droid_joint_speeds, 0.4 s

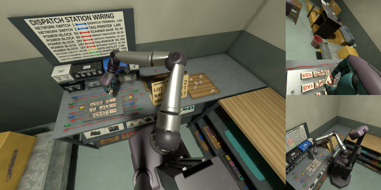R joints 28 61 75 84 -14 73 -97, 474 223 232, 2 17 -99, -67 73 11, 13, tips 15 26 124, 15 63 125, 7 45 63, -10 43 56, -22 42 51. Torso joints 758. Base. Camera 11 131 772, 53 -18 -83, -32 -95 0

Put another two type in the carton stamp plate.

[-0.17, 0.09, -0.05, -0.12, -0.05, 0.09, -0.11, 1.00, 0.000, 0.000, 0.000, 0.000, 0.000, 0.000, 0.000, 0.000, 0.000, 0.000, 0.000, 0.000, 0.000, 0.000, 0.000, 0.000, 0.000, 0.000, 0.000]
